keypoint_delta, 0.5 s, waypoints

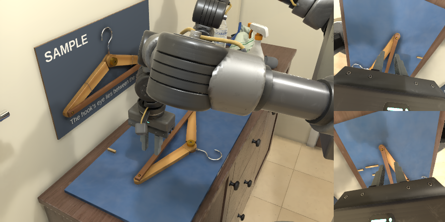R 98 555 921, -3 100 4, 89 5 -45, 27. L -43 554 641, -4 100 5, -89 -5 45, 27. Camera 675, 0 56 83, 100 0 0

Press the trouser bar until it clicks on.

R477565517508502491508497490 L477566517509502489509498489
